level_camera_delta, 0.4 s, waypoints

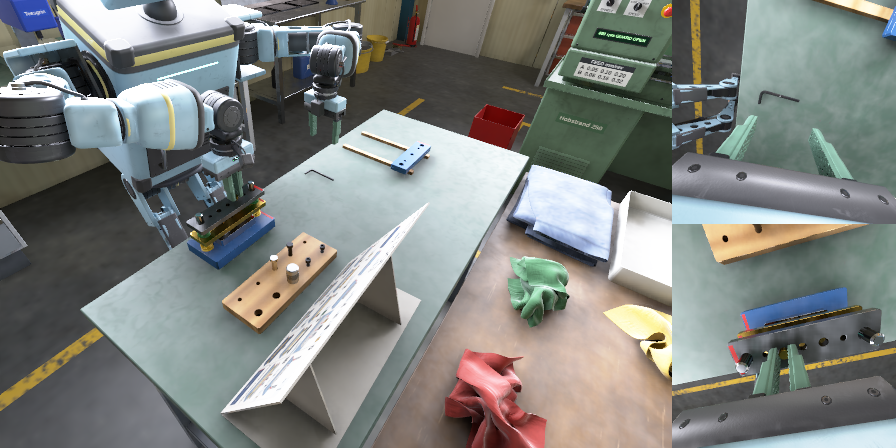R -221 532 693, 0 100 0, -58 0 -82, 12. L -12 508 958, 0 100 0, 82 0 -58, 70. Base. Camera 660, 3 67 74, 100 -4 0

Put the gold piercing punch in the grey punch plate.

R500504500500500500488 B500500500
